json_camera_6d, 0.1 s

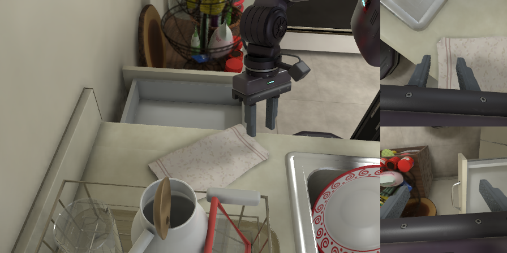R 229 -361 806, 0 65 76, -9 76 -65, 110. L 148 0 684, 8 87 48, -87 30 -39, 40. Camera 1490, 1 -65 -76
{"right": {"position": [0.229, -0.361, 0.806], "rotation": [0.996, 0.070, -0.055, -0.089, 0.758, -0.646], "gripper": 0.110}, "left": {"position": [0.148, 0.000, 0.684], "rotation": [0.484, 0.389, -0.783, -0.871, 0.301, -0.389], "gripper": 0.040}}

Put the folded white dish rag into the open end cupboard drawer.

{"right": {"position": [0.229, -0.361, 0.806], "rotation": [0.996, 0.070, -0.055, -0.089, 0.758, -0.646], "gripper": 0.110}, "left": {"position": [0.148, 0.003, 0.686], "rotation": [0.486, 0.389, -0.783, -0.869, 0.307, -0.387], "gripper": 0.040}}
